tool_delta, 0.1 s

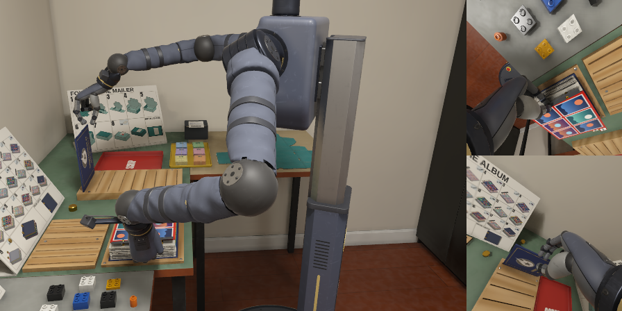R -491 368 1301, -5 100 -5, -100 -5 -1, 14, tips 15 33 125, 24 61 125, 7 62 126, -9 40 67, -22 39 60. L -223 570 876, -11 39 91, -16 -91 37, 0, tips 16 -39 125, 17 -52 125, 7 -46 62, -10 -44 55, -22 -42 51. Base. Camera 631, 1 35 94, 100 -2 0

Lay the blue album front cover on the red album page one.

R483520502499495489500t501500500i500500500m500500500r500500500l501500500 L501500501501500500500t502490497i502508497m500501501r500500500l501500500 B500500500
